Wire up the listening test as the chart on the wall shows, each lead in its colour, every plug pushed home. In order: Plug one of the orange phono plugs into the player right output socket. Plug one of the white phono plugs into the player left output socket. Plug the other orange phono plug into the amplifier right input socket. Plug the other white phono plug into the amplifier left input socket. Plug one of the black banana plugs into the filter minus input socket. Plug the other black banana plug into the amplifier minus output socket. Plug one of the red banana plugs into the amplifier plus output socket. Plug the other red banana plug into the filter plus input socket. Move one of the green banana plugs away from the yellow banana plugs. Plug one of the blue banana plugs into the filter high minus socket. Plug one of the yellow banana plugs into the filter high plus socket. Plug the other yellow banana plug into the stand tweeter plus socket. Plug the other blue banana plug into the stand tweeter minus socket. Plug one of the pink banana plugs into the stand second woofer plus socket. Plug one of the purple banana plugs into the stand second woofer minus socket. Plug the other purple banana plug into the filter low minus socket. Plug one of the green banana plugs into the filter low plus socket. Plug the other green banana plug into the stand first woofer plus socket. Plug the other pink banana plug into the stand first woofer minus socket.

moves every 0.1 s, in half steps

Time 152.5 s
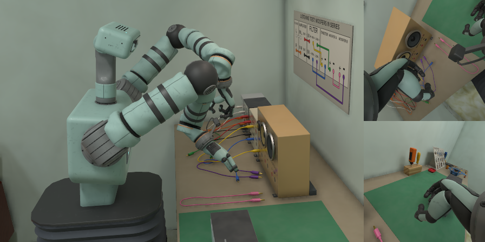C519 R526647549552585508529492405012t514523590i514556592m505537562e503562518 L517616596441578520419442491012t514478590i515444592m506464562e487552649

L524594540472496519500
L522594541471492515500
L523594543471490508500
L523590543468486502500
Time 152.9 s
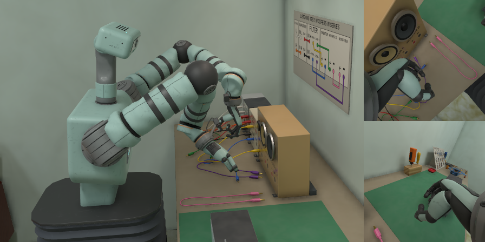C519 R526647549552585508529491405012t514523590i514556592m505537562e503562518 L523638605431573500427431501012t514478590i515444592m506464562e491569662

L522582541468482495500
L521576540470482488500
L518566536472482481500e471548548
L516556530474482477500
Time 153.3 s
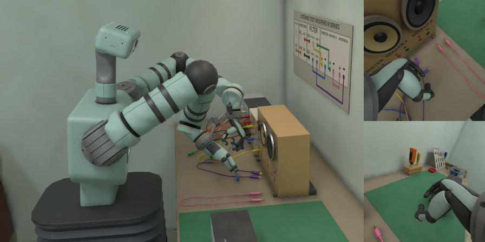C519 R526647549552585508529491405012t514523590i514556592m505537562e503562518 L528658614440575471421439507012t514478590i515444592m506464562e486582674

L513548526476484476500
L511542524476486473500
L510538520478486472500
L509534518479488470500
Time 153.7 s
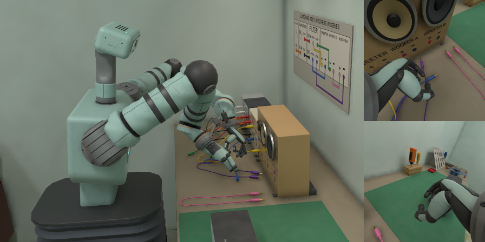C519 R526647549552585508529491405012t514523590i514556592m505537562e503562518 L532668619459578452410457507012t514478590i515444592m506464562e478590683

L506532518478490469500
L507530515480490468500
L504528512484490467500
L506528511484490467500
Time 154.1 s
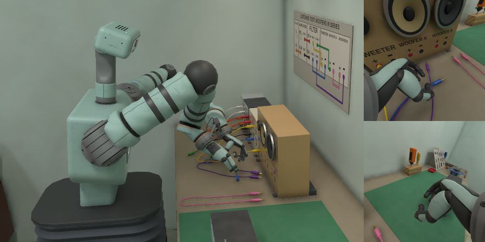C519 R526647549552585508529491405012t514523590i514556592m505537562e503562518 L534675623482577439402481505012t514478590i515444592m506464562e471597688

L505526506487492470500
L500524503490494475500e477556513
L497522500492496481500e467568516
L498518504496496488500e476554508
